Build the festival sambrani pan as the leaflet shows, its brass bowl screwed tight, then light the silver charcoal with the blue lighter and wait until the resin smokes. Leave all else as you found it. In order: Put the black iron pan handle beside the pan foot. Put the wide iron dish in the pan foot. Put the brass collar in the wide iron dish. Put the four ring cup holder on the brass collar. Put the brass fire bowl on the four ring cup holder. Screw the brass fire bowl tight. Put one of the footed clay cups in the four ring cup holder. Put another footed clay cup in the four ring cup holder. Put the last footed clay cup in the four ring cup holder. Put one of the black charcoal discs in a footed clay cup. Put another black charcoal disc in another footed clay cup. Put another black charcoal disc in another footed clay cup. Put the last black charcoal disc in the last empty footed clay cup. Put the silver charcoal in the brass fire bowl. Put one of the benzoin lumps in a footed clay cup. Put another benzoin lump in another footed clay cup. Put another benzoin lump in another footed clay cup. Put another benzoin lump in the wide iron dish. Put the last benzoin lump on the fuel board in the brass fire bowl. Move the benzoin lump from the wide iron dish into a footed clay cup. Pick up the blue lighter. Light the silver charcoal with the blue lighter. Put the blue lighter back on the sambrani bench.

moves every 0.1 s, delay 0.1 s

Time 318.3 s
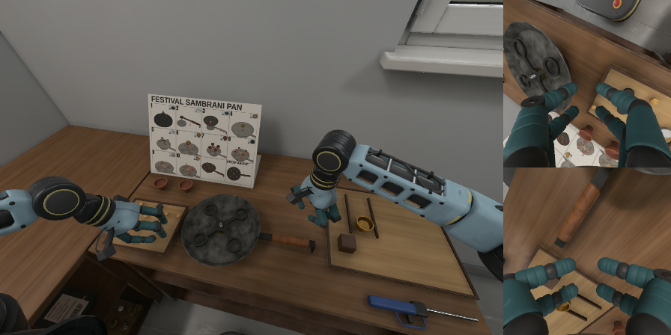C545 R539619325500600501452499588023t518480609i519519609m481519609r481481609e596570274 L435620311544588518412546488023t519519631i519480631m481481631r481520631e372545241 E512545

R541505501500476500500
R541505500500476500500
R540505501500475500500
R540505501500475499500
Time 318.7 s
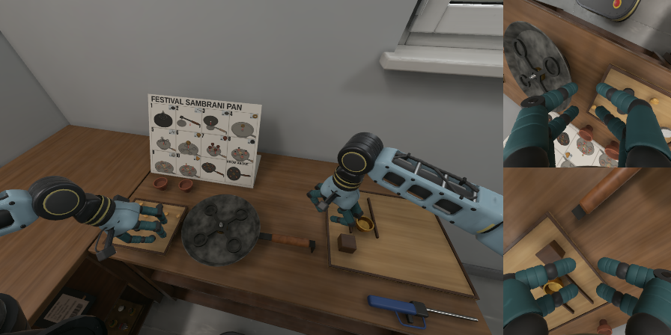C545 R551620325499600501430499571023t519480609i519519609m481519609r481481609e603568268 L435620311544588518412546488023t519519631i519480631m481481631r481520631e372545241 E512545

R540505501500476499500
R541505501500476499500
R541505502500476500500
R540505502500476500500
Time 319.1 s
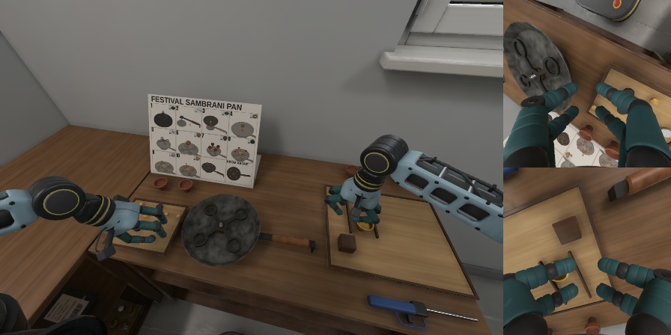C545 R566622326499600501411499546023t519480609i519519609m481519609r481481609e609568261 L435620311544588518412546488023t519519631i519480631m481481631r481520631e372545241 E512545

R538505501500477500500
R535505501500478499500
R530504500500481499500
R525503500500485499500
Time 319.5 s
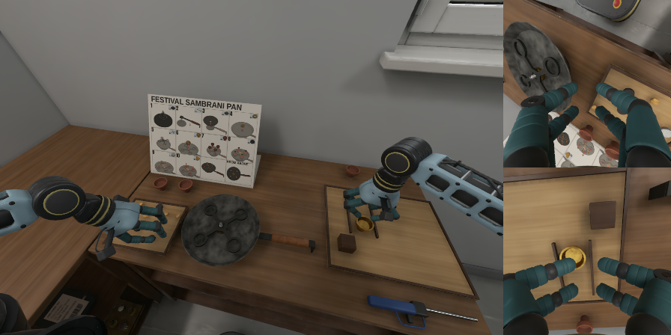C545 R576624327499600500403499525023t519480609i519519609m481519609r481481609e612567258 L435620311543588518412546488023t519519631i519480631m481481631r481520631e372545241 E512545

R518502500500489500500
R512501499501493500500
R507500499
hold
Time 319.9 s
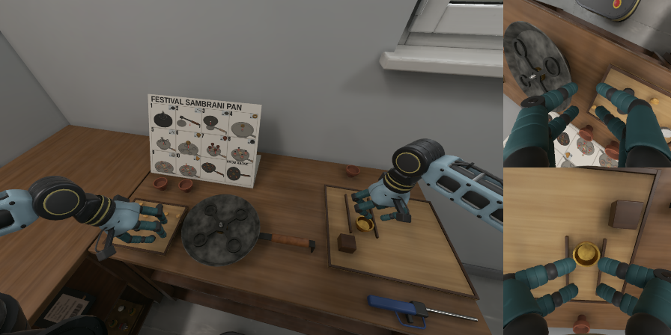C545 R582625327499600500401499512023t519480609i519519609m481519609r481481609e613567256 L435620311543588518412546488023t519519631i519480631m481481631r481520631e372545241 E512545

hold
hold
hold
hold
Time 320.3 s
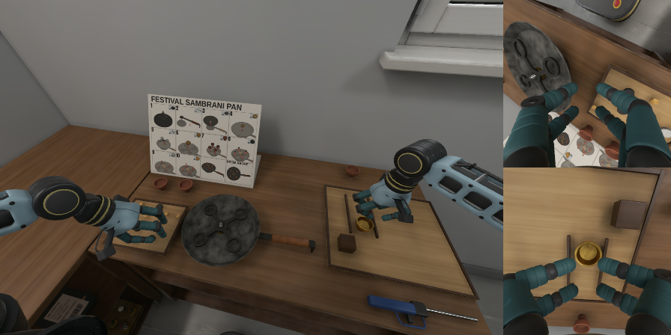C545 R583625327499600501401499512023t519480609i519519609m481519609r481481609e613567255 L435620311543588518412546488023t519519631i519480631m481481631r481520631e372545241 E512545

hold
R499500499
hold
hold
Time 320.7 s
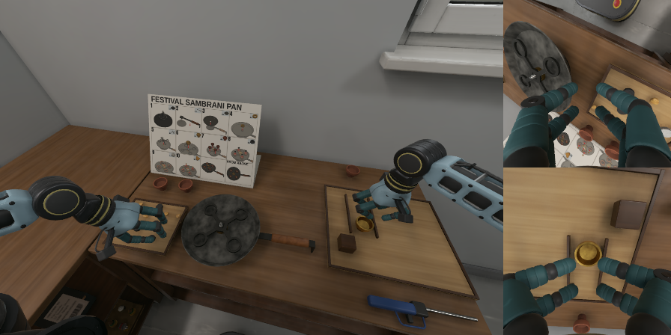C545 R583625327499600501401499512023t518480609i519519609m481519609r481481609e613567255 L435620311543588518412546488023t519519631i519480631m481481631r481520631e372545241 E512545

hold
Rt500500501i500500501m500501501r500499501
Rt500493509i500507509m500508509r500492509
Rt500479520i500523520m500523520r500476520
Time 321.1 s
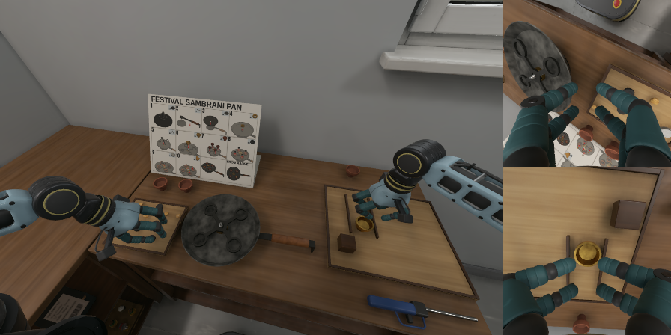C545 R582625327499600501401499512025t519479612i519520611m481521611r481480611e613567255 L435620311543588518412546488023t519519631i519480631m481481631r481520631e372545241 E512545

Rt500463521i500538521m500538521r500462521
Rt500464513i500535514m500535514r500465514
Rt500477503i500528504m500528504r500473504
Rt500488498
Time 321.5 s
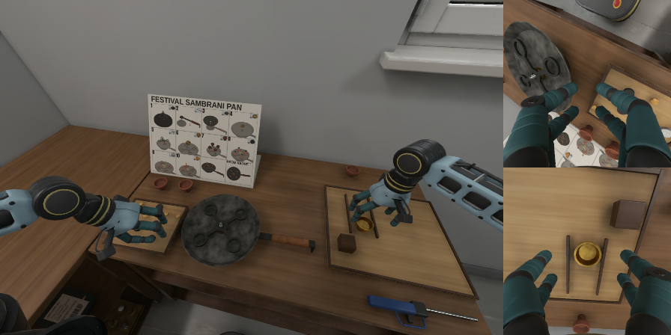C545 R582625327499600501401499512098t519441633i519556632m481556632r481444632e613567255 L435620311543588518412546488023t519519631i519480631m481481631r481520631e372545241 E512545

Rt500495499i500507499m500507499
hold
R500500499t500509500i500492500m500492500r500508500
R500502499500499500500t500512500i500488500m500488500r500512500
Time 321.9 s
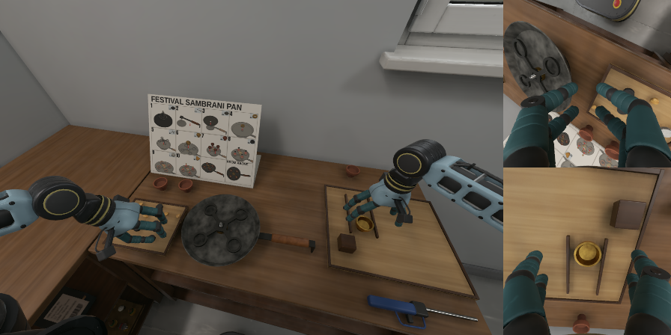C545 R582625327499600501401499512112t519434631i519566631m481566631r481434631e613567255 L435620311543588518412546488023t519519631i519480631m481481631r481520631e372545241 E512545

R500505499500498500500t500511500
R500510499500497500500t500510499i500490499m500490499r500510499
R500513499500496500500t500511499i500490499m500490499r500510499
R500516499500495500500t500511500i500489500m500489500r500511500
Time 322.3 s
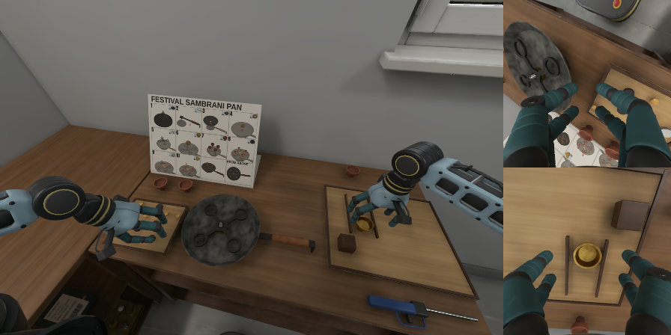C545 R582628327499600501400499509083t519451631i519550631m481551631r481450631e613568256 L435620311543588518412546488023t519519631i519480631m481481631r481520631e372545241 E512545

R500517499500495500500t500512500i500488500m500488500r500512500e498502502
R500517499500495500500t500506500i500489500m500488500r500511500
R500515499500495500500t500505500i500495500m500495500r500505500
R500513499500496500500t500503500i500495500m500495500r500505500
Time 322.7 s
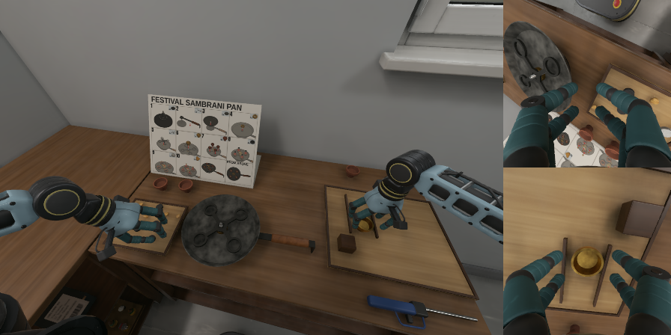C545 R582633327499600500400499504062t519461631i519539631m481539631r481461631e613569256 L435620311543588518412546488023t519519631i519480631m481481631r481520631e372545241 E512545

R500510499500497500500t500504500i500496500m500496500r500504500
R500507499t500501500i500499500m500499500r500501500
R500505499501498500500i500499500m500499500r500501500
hold
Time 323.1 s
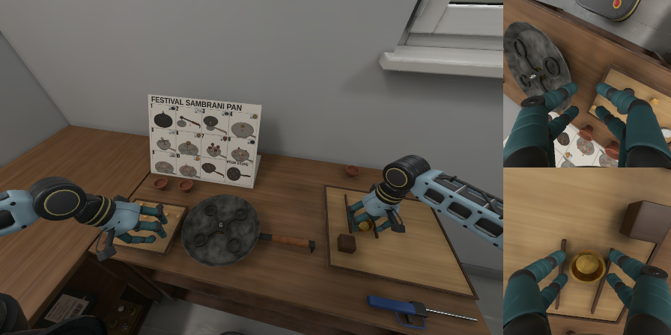C545 R582636327499600500400499500056t519464631i519536631m481536631r481464631e612570256 L435620311543588518412546488023t519519631i519480631m481481631r481520631e372545241 E512545

hold
hold
Rt500502500i500498500m500498500r500502500
Rt500505500i500495500m500495500r500505500
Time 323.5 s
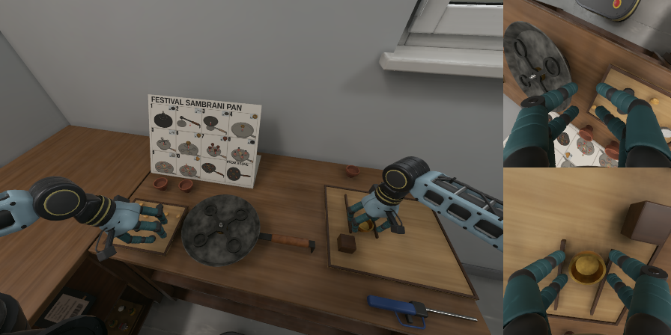C545 R582637327499600501400499499056t519464631i519536631m481536631r481464631e612570256 L435620311543588518412546488023t519519631i519480631m481481631r481520631e372545241 E512545

hold
Rt500505500i500495500m500495500r500505500
Rt500505500i500495500m500495500r500505500
Rt500505500i500495500m500495500r500505500
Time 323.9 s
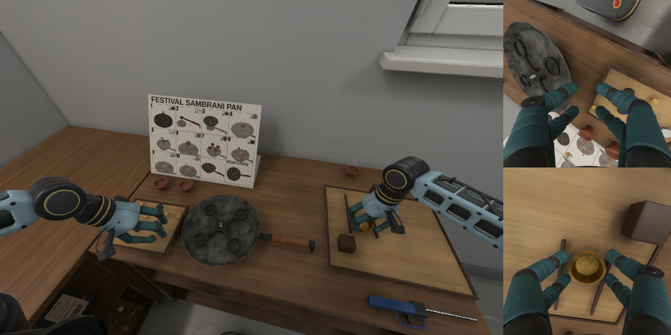C545 R582637327499600501400499499046t519469631i519531631m481531631r481469631e612570256 L435620311543588518412546488023t519519631i519480631m481481631r481520631e372545241 E512545

Rt500505500i500495500m500495500r500505500
Rt500505500i500495500m500495500r500505500
Rt500505500i500494500m500494500r500505500
Rt500505500i500494500m500494500r500506500
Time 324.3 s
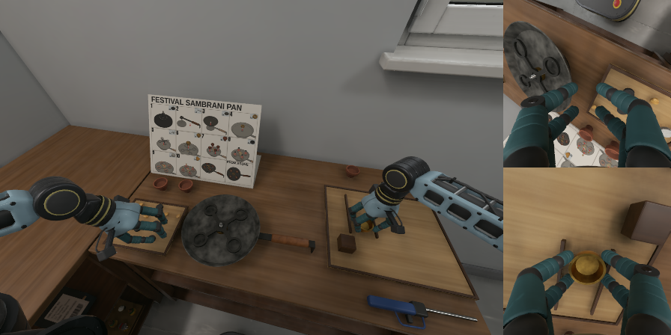C545 R582637327499600501400499499034t519476631i519526631m481526631r481474631e612570256 L435620311543588518412546488023t519519631i519480631m481481631r481520631e372545241 E512545

Rt500501500i500498500m500498500r500502500
Rt500507498i500489497m500489497r500511497
Rt500513496i500480493m500480493r500520493
Rt500517494i500475490m500474490r500526490
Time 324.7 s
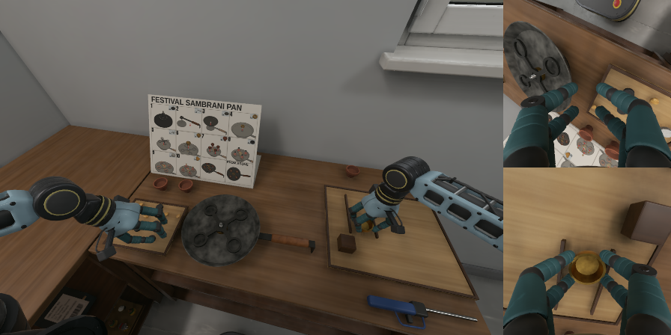C545 R582637327499600501400499499030t519477631i519523631m481524632r481476631e612570256 L435620311543588518412546488023t519519631i519480631m481481631r481520631e372545241 E512545

Rt500515494m500475490r500524490
hold
hold
Ri500476490
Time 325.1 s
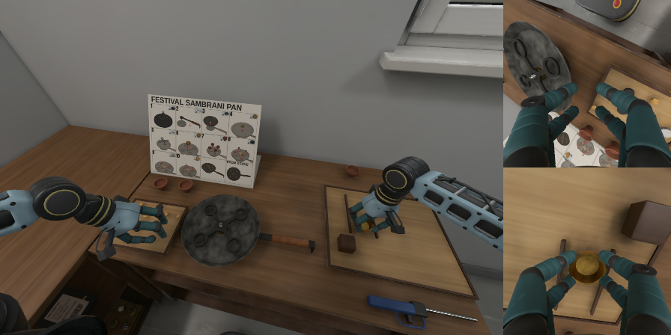C545 R582637326499600501400499499027t519479630i519523631m481523631r481478631e612570256 L435620311543588518412546488023t519519631i519480631m481481631r481520631e372545241 E512545

hold
hold
R499492499500498500500
R498484499500495500500
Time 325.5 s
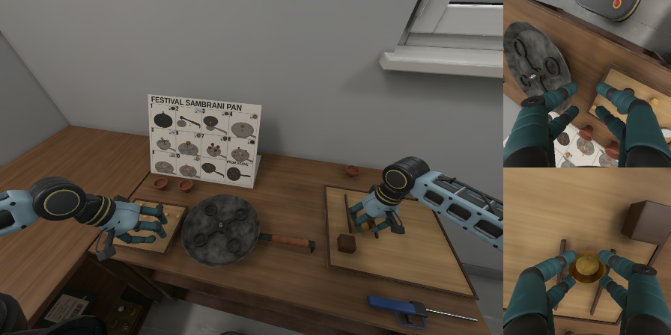C545 R582637326499600501400499499027t519479630i519523631m481523631r481478631e612570256 L435620311543588518412546488023t519519631i519480631m481481631r481520631e372545241 E512545

R497471498500490500500
R495462498500486500500
R491455497500484500500
R486454498500482500500
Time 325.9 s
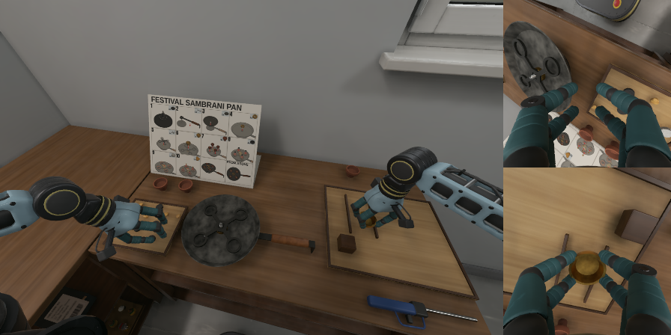C545 R581628326499600501401499488027t519479630i519523631m481523631r481478631e613568256 L435620311543588518412546488023t519519631i519480631m481481631r481520631e372545241 E512545

R480462497500481500500
R476473497499480500500
R472483497499479500500
R468490497500478500500
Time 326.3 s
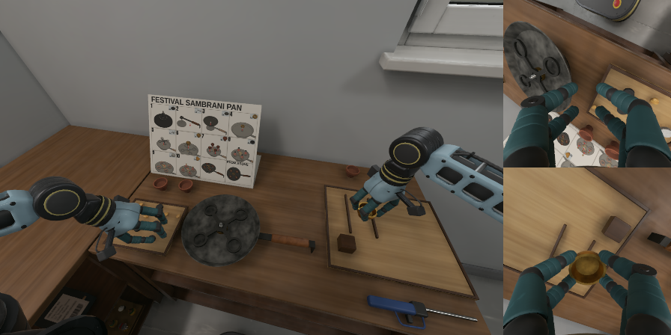C545 R575616325499600500406499467027t519479630i519523631m481523631r481478631e613564257 L435620311543588518412546488023t519519631i519480631m481481631r481520631e372545241 E512545

R463494498500477500500
R459496498500476500500e487498518
R457498498500476500500e485498520
R456498497500476500500
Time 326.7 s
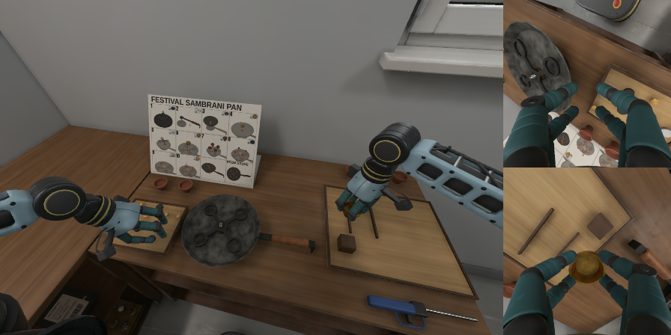C545 R562615325500600500418500443027t519479630i519523631m481523631r481478631e609564262 L435620311543588518412546488023t519519631i519480631m481481631r481520631e372545241 E512545

R456498497500476501500
R455498496500476501500
R455498496500476501500
R455498496500476500500
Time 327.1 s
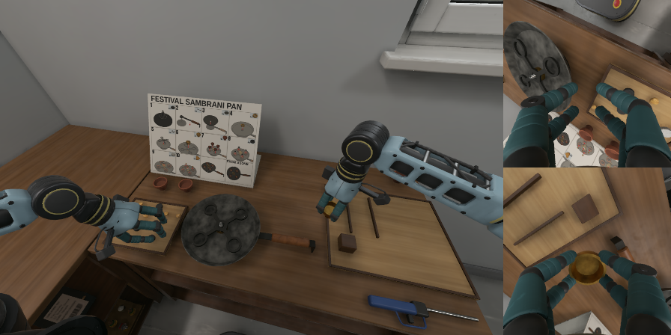C545 R552610324499600500435499424027t519479630i519522631m481523631r481478631e607560268 L439616313544588518412546489023t519519631i519480631m481481631r481520631e375542243 E512545

R456498497500476500500
R456498497500477500500
R456498497500477501500
R456498496501476501500
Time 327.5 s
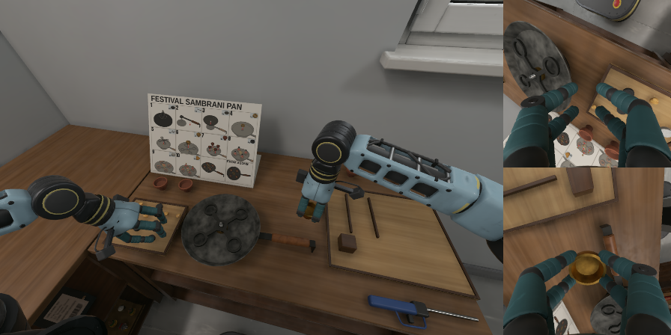C545 R537610323500600499458499409027t519479630i519522631m481523631r481478631e599560275 L439616313544588518412546489023t519519631i519480631m481481631r481520631e375542243 E512545

R456497496501476501500
R456497496501476501500e469496517
R456497496500476500500t499513496i501476490m501475490r501523491e467495516
R456497496500476500500e465495515
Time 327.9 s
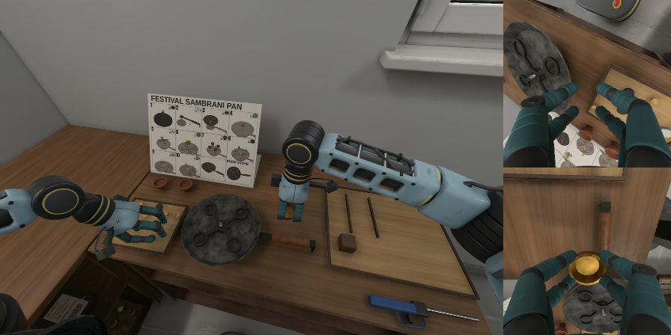C545 R521609322500600499488499401027t519479630i519522631m481523631r481478631e587559283 L439616313544588518412546489023t519519631i519480631m481481631r481520631e375542243 E512545

R456497496500476500500
R456498496501477501500
R456498496501477501500
R456498496501476501500
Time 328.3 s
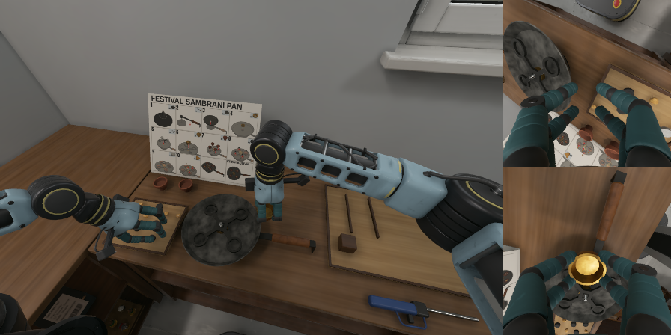C545 R508609321500600499511499401027t519479630i519522631m481523631r481478631e578559286 L439616313544588518412546489023t519519631i519480631m481481631r481520631e376542243 E512545

R455498496500476501500
R455499495500476501500
R456499495500476501500
R457499495501477501500
